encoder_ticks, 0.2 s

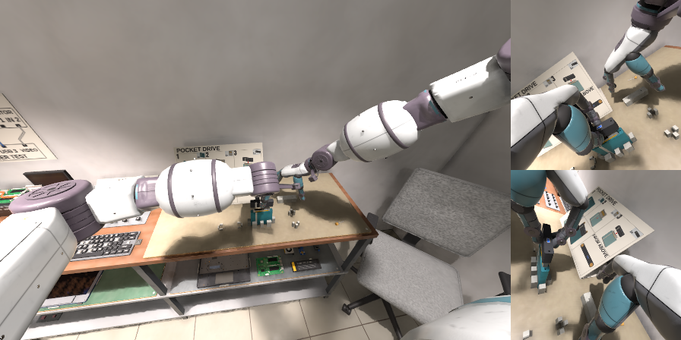R joints -42 133 16 106 113 -5 -7, 661 -322 115, 0 0 -100, 80 60 0, 119, tips 21 -14 152, 30 130 154, 6 130 154. L joints 89 16 -90 111 37 -89 87, 594 -170 158, 3 0 -100, -99 14 -3, 9, tips 21 -42 153, 31 -71 155, 7 -72 154. Torso joints 542. Camera 146 -23 675, 77 -21 -61, -26 -97 0
1574,3560,2232,3258,3331,1993,1973,119,21,-14,152,30,130,154,6,130,154,3057,2233,1018,3315,2471,1036,3039,9,21,-42,153,31,-71,155,7,-72,154,542

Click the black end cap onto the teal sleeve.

1573,3558,2233,3257,3331,1992,1972,119,21,-13,152,30,130,154,6,130,155,3047,2232,1013,3313,2458,1041,3041,0,28,-80,135,29,-45,142,7,-60,148,542
